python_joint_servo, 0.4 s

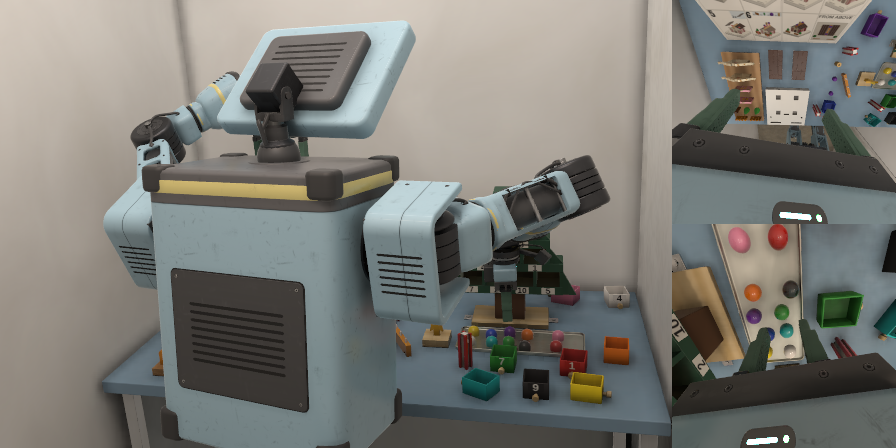R joints 104 33 -122 85 -82 64 -58, 505 -236 89, 1 -3 -100, -96 -28 0, 39. L joints 119 44 -88 82 -76 110 -139, 480 297 413, 0 0 -100, 0 -100 0, 110. Torso joints 519. Base. Camera -971 -631 765, 84 46 -28, 46 -89 -8
right.servo_j([1.819, 0.581, -2.130, 1.482, -1.437, 1.113, -1.007])
right.gripper.move(0.039)
left.servo_j([2.086, 0.765, -1.539, 1.423, -1.322, 1.911, -2.434])
left.gripper.move(0.110)
torso.move(0.519)
base.move(0.000, 0.000, 0.000)

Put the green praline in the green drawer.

right.servo_j([1.774, 0.579, -2.120, 1.426, -1.414, 1.084, -0.925])
right.gripper.move(0.036)
